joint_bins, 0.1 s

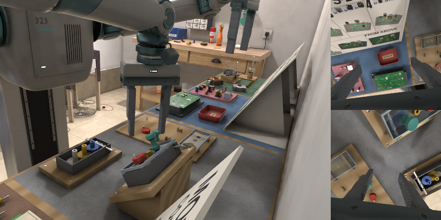R joints 104 21 -100 113 -79 80 -53, 505 -27 78, -1 -1 -100, -59 -80 1, 66. L joints 111 52 -85 97 -74 110 -132, 575 346 260, 0 0 -100, 0 -100 0, 128. Torso joints 580. Camera 820 -436 342, -50 78 -38, 82 57 8

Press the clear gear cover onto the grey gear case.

128 118 127 113 131 128 144 140 128 128 128 128 128 128 128 255 128
